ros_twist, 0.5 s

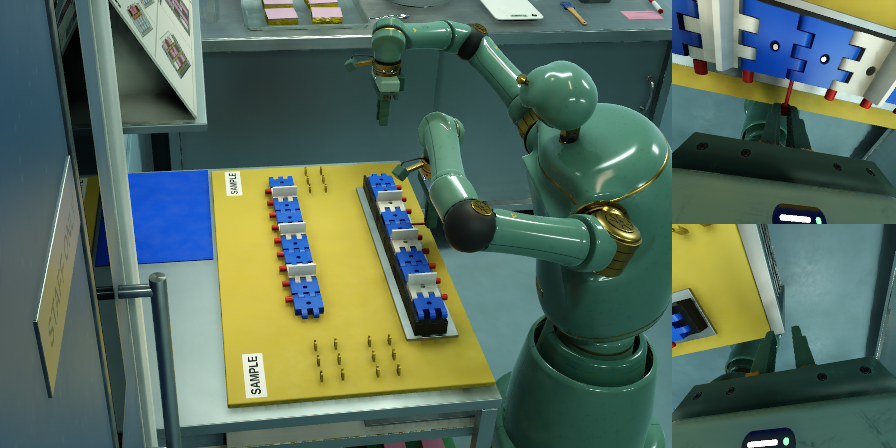R 517 -341 117, 1 1 -100, 10 -99 -1, 22. L 443 33 64, 0 0 -100, 10 -99 0, 10. Base. Camera 754 1571 1083, -6 -83 -56, -100 5 4

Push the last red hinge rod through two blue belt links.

right_twist: {linear: {x: 0.000, y: 0.000, z: 0.000}, angular: {x: 0.00, y: 0.00, z: 0.00}}
right_gripper: {position: 0.022}
left_twist: {linear: {x: 0.026, y: 0.003, z: 0.000}, angular: {x: 0.00, y: 0.00, z: 0.00}}
left_gripper: {position: 0.000}
cmd_vel: {linear: {x: 0.000, y: 0.000}, angular: {z: 0.000}}
